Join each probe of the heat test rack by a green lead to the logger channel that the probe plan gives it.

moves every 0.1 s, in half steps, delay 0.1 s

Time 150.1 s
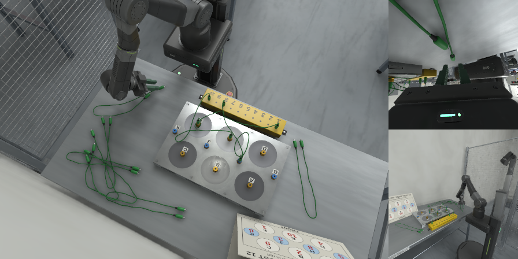C568 R456791425570564530460500592025e447667424

R511522506
R505514502500500500500
R503508501
R501504502
R501502502500500500475
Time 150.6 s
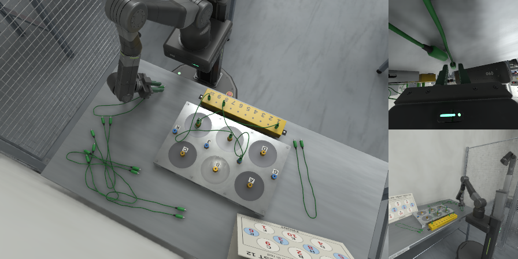C568 R459797427570564530460500592025e446671420

hold
hold
hold
hold
R500492500
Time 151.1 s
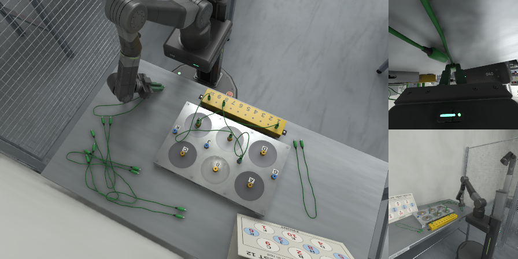C568 R459797427571564530460500592012e446671420

R497484499
R495472498
R492464497
R490462498
R492466497
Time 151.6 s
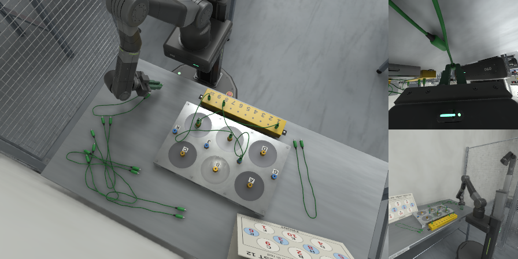C568 R457791426570564530460500592012e448667423

R497478499
hold
hold
hold
hold
R500474500495500504500
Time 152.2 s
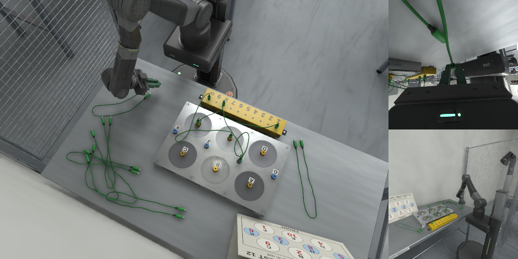C568 R456787426571564530460500592012e449664426

R501444497491498510500
R506418499493498523500
R512402497497500532500
R517402494499500538500
R525414491504498542500
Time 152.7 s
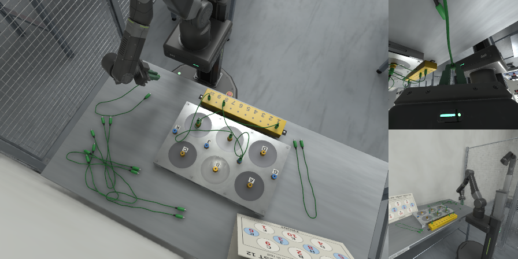C568 R458765425553580528460495592012e470643443

R535424489504498544500
R546432486500498544500
R558442483497496543500
R568450481496494541500
R574460476491492539500
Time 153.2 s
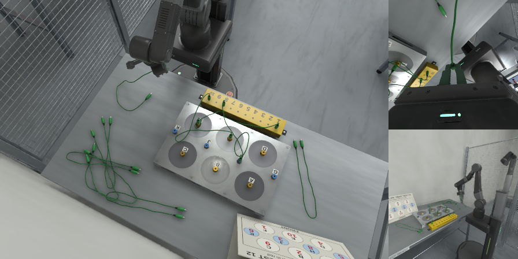C568 R470748420518594529463479590012e491632462

R580470473488490538500
R584478471487492534500
R585486469484492529500
R586492468481494526500
R586498468480496524500
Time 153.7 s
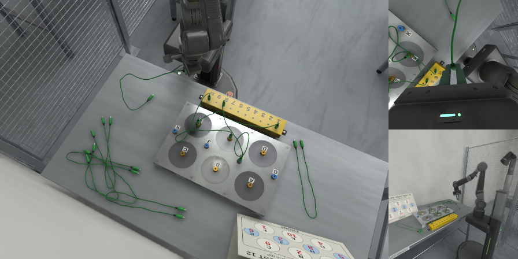C568 R493742412483597518463477590012e502629475

R588504467478498523500
R590510466477500521500
R589516469475502518500
R586522468473504514500
R583532470473506514500
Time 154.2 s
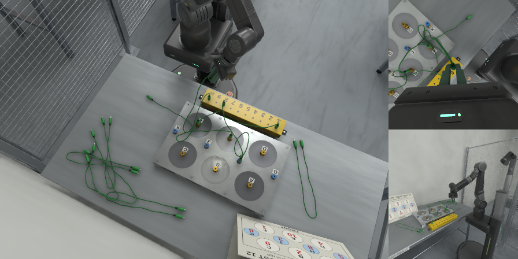C568 R520744402461592494467492594012e514631469

R579544471475508513500
R571562473477510512500
R559576476480510513500
R543592483486508517500
R528600490495506518500
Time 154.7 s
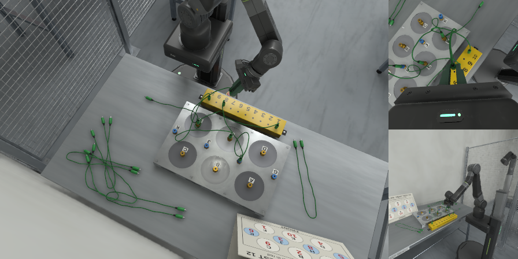C568 R538759396448583480474507596012e532639457

R513590494502504514500
R500568500505502511500
R496546502505500506500
R496530502504500505500
R496516502503500503500
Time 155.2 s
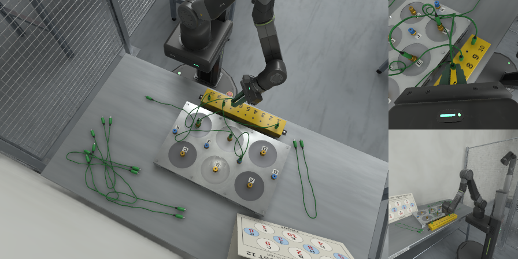C568 R541779395438577483476502597012e552654443

R498508501
hold
hold
R498500501
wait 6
R496500502
hold
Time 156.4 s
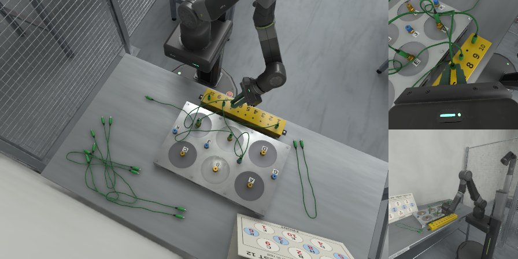C568 R541781395437576484476500597012e554656441

R496500502
hold
hold
R498506501
R496512500
R496512500
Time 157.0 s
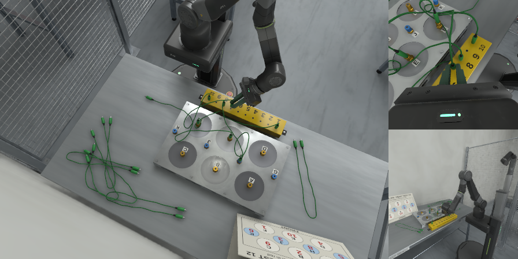C568 R540782395437576484476500597012e554656441

R498508501
R499508503
R498510501
R498512501
R498516501
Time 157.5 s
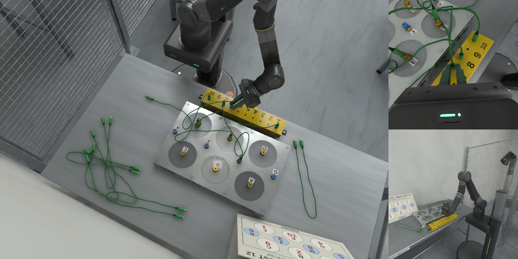C568 R540785395437576484476500597012e556658439

R498520501500500500500
R498522501
R498516501
hold
R498506501
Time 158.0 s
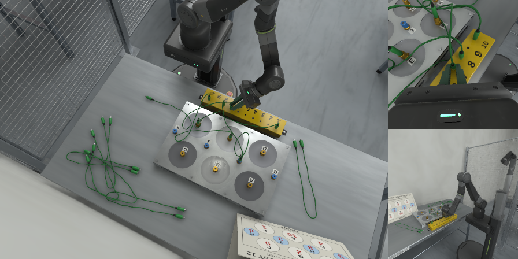C568 R540786395436575483476501597012e558660438

R496498502
R496496502
hold
hold
R498496501501500502513
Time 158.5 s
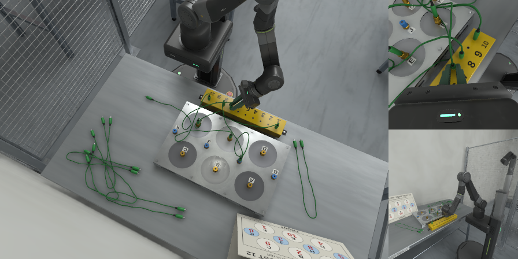C568 R540786395438576484476501597012e556659438

hold
hold
hold
hold
hold
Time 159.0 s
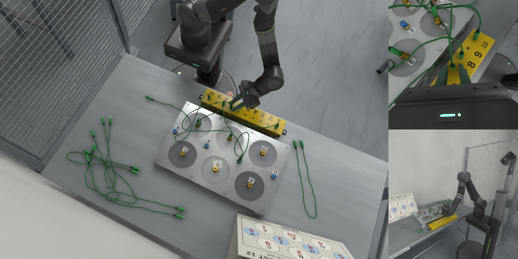C568 R540786395437576484476500597025e556659438

R508488503497498497500
R524468505494494492500
R534438507492488488500
R533410505493482485500
R519400503497474488500
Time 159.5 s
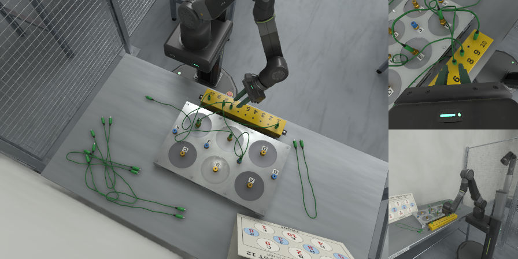C568 R546776395444579477469506595025e553653445

R494406501505464496500
R471426500512460503500
R451450502518462512500
R441468505521464517500
R437478506522466519500
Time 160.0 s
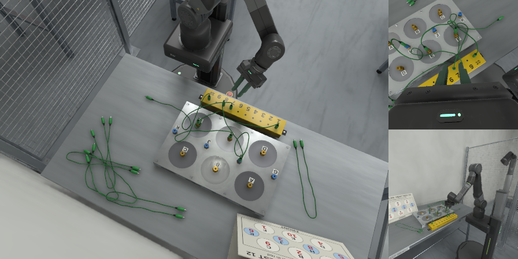C568 R540756396452582467439496579025e533638460

R433484508524466520500
R433488508524468520500
R433492506524468520500
R431494507527468521500
R430494509529470520500
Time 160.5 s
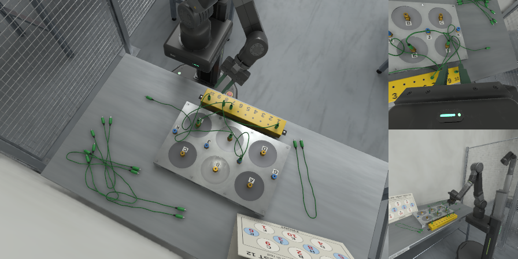C568 R522752398448580470421467552025e523634463

R430496509528472518500
R429498508530472517500
R430498509532472518500
R430500509532474518500
R430502509533476516500
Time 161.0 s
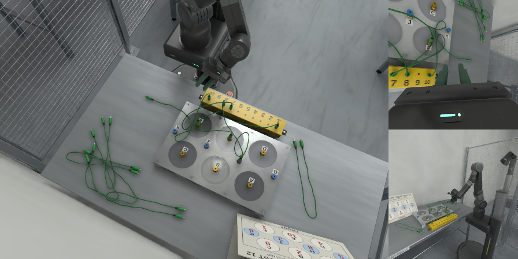C568 R502752400441578478419444515025e517633463

R430502509535476515500
R430504509535476515500
R431506511536476512500
R432508510537478510500
R432512510539478509500
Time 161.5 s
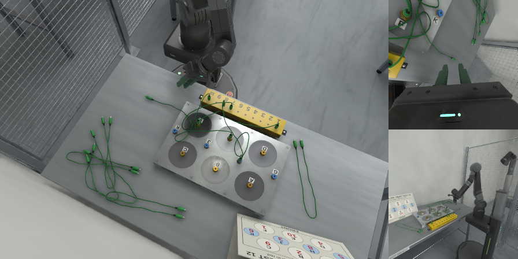C568 R483753403436576491427436476025e512633459

R434514510541478508500
R437516511540480506500
R441520511539480504500
R445526509540480502500
R449530509539482500500
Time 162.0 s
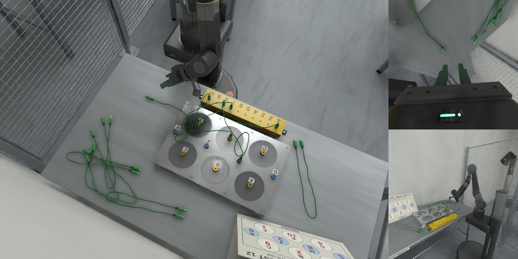C568 R466758406432573507439449439025e507636449

R454534510541482499500
R460542509540480497500
R467554508540482497500
R471566509542484496500
R479570507537488494500
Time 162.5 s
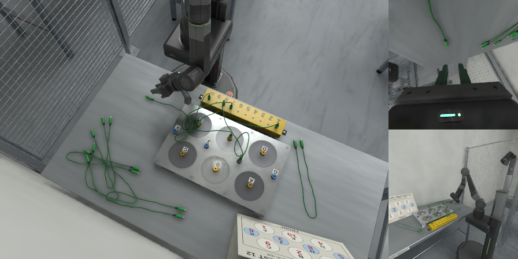C568 R454773408432568526452485413025e502648425

R487566506525494498500
R494554507517498499500
R498536505511500500500
R500522504504500500500
R501512502
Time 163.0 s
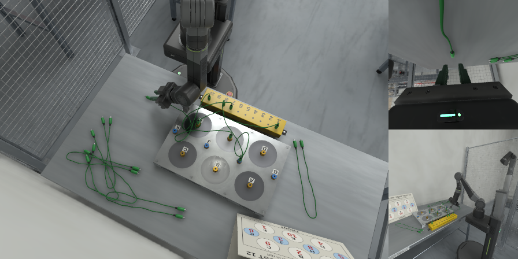C568 R452786409432564535455500411025e501661411

R500504500500500500500
hold
R499500503
R499500503500500500500
hold
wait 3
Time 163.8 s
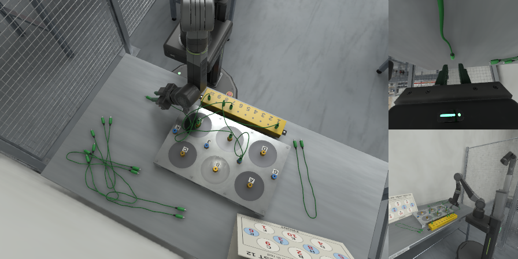C568 R452787409432564535455500411025e501662410

hold
hold
R502498504
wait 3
R495502504
R491506509
R483512512
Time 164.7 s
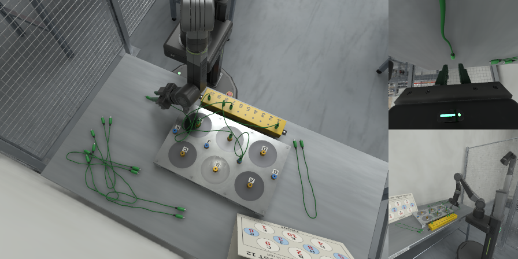C568 R451787409432564535455500411025e501662410

R478516514500498500500
R475520513
R477520512
R483522512
R487524510
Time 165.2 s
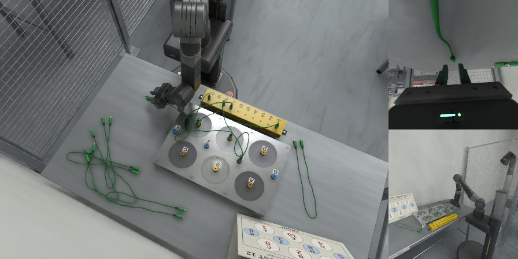C568 R445793412431564534455500411025e495665407

R492520506
R497512503
R501506502
R501504502
hold
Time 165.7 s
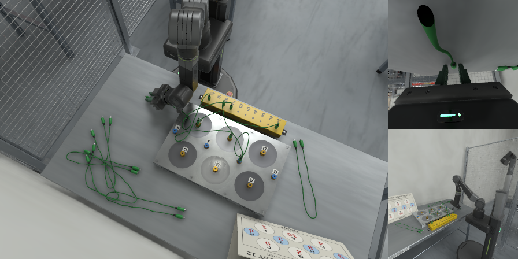C568 R444797413431564534455500411025e492669403

R498500501500500500475
hold
hold
hold
hold
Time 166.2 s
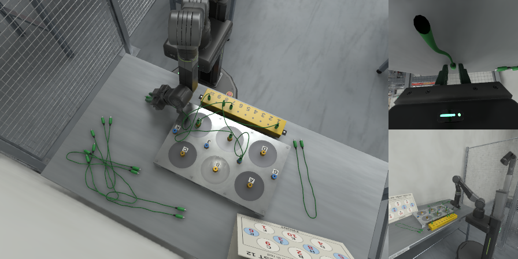C568 R444797413431564534455500411022e492670403

hold
R501498502
R503494501
R504486500
R506472499
R510462498
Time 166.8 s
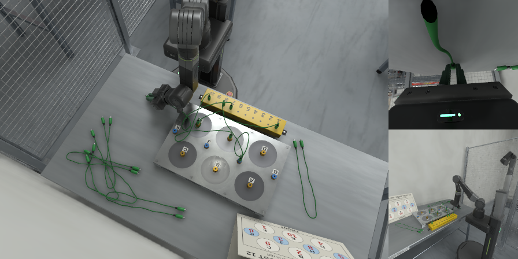C568 R444796413431564534455500410012e493669404

R510460498
R508466499
R506480499
hold
hold
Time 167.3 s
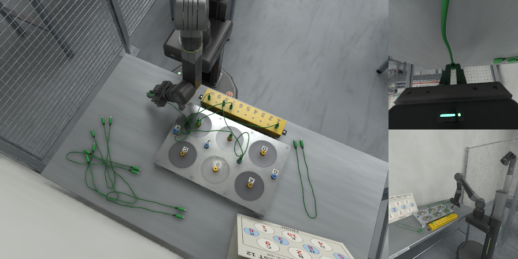C568 R447787412431564534455500410012e496661410

hold
R507468497492496501500
R520434491483492501500
R540408487474490501500
R556392477466490502500
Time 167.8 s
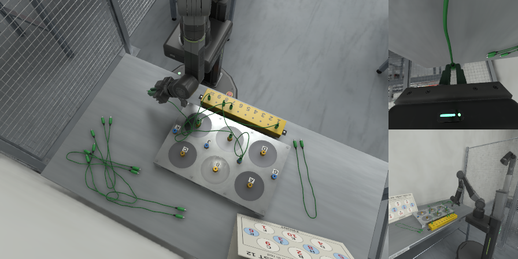C568 R452775410429567523460489409012e501649424

R564384471457492502500
R567386472449494499500
R568390472446500496500
R570394471444504492500
R569398469444506488500
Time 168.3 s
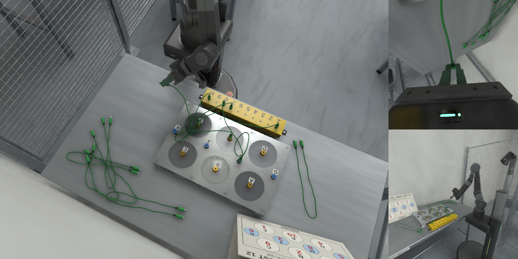C568 R469746402430570491463452421012e506633458

R569402469446508482500
R572402470447510480500
R574402469448510477500
R577402470452510471500
R580400469453510468500
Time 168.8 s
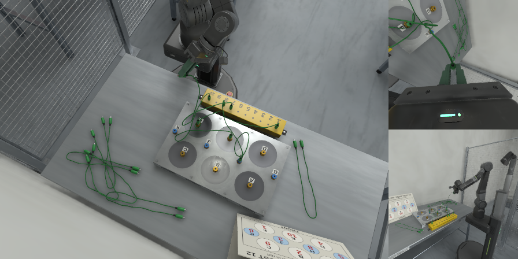C568 R491716393442569457443428460012e498629491

R586400466456512465500
R590400466459512461500
R594404465463512462500
R598410460468514462500
R605424451472516462500
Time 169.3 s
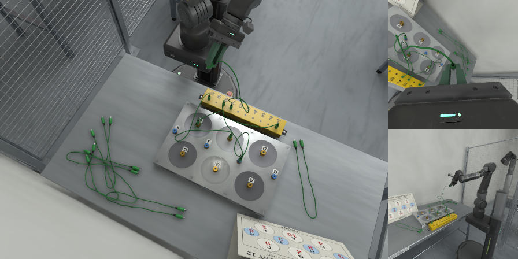C568 R514691385458567439420441492012e493629496

R605440440477518464500
R597472422483524468500
R582506404490532472500
R564536393494536476500
R545554390495540480500
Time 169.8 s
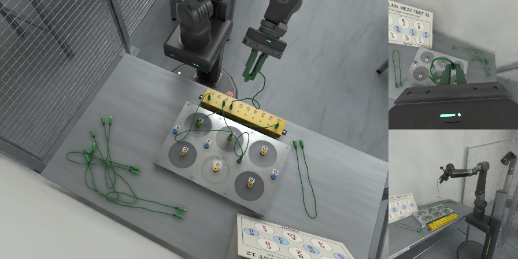C568 R540683363462568437407469522012e509629477

R531570394494542483500
R523582400493540484500
R519590406493540484500
R516596414493540484500
R515604421492540486500
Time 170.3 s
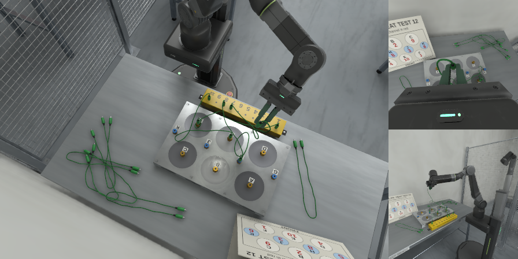C568 R549708332451573453422487562012e535647439

R516608427492538486500
R516612432492538486500
R514614437490536487500
R511618447491530491500
R508622455492526493500
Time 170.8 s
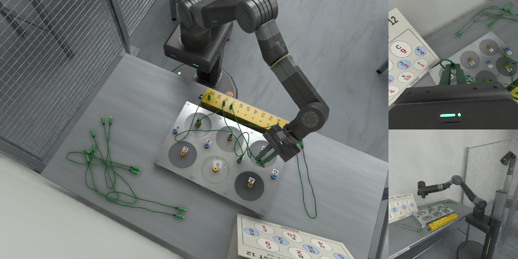C568 R553736315445576465446500584012e546668418

R509626465497520497500
R506626475500514500500
R501606488503508501500
R499578498505504502500
R499550503
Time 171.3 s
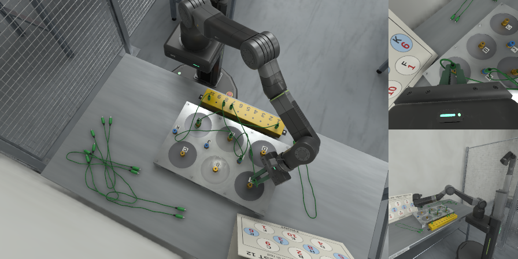C568 R555769307441576473459501591012e553696403

R499534503503500501500
R499518503
R499508503
hold
R500500504
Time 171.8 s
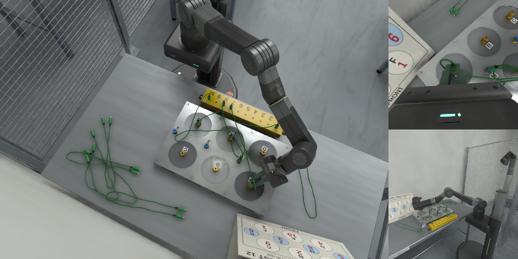C568 R555776307440576475460499591012e554702401

hold
R499498503
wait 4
R497504503
R497510503498500501500
R499510503
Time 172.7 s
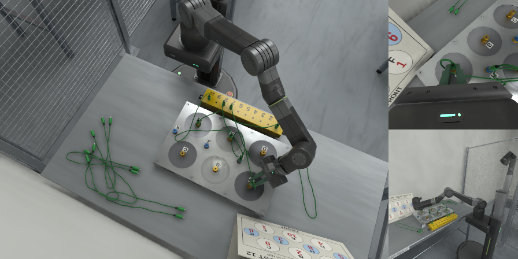C568 R555778307440576475460499592012e554703401

R499506503
R499506503
R499506503
R499510503
R499516503
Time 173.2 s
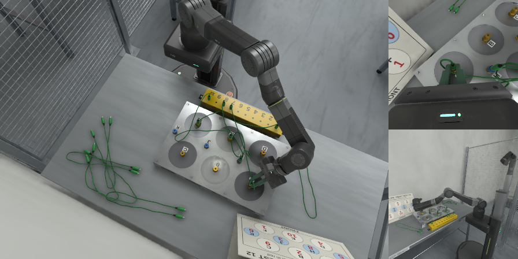C568 R555780307440576474460499591012e555704401

R499520503
R499522503
R499522503
R499514503
R499504503
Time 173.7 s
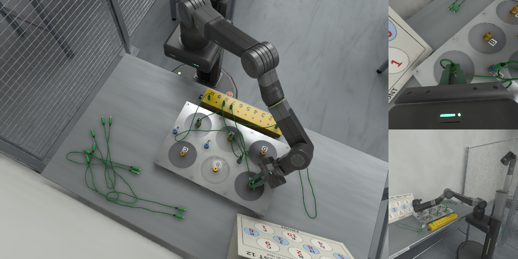C568 R555782307439575474460499591012e555706400

R499498503
R497496503
hold
hold
hold
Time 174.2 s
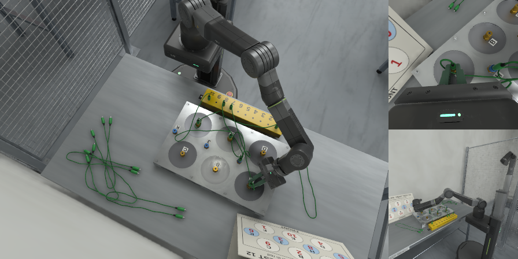C568 R555782307440576474459499591012e555705400

R500498504
hold
hold
R499498503500500500513
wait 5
R507486506500498500500
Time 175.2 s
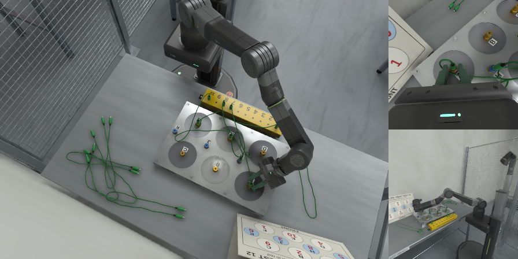C568 R555782307440576474459499591025e555705400

R523464512497496499500
R532434517496494495500
R531406515494496492500
R503398512496502486500
R461412515503506483500
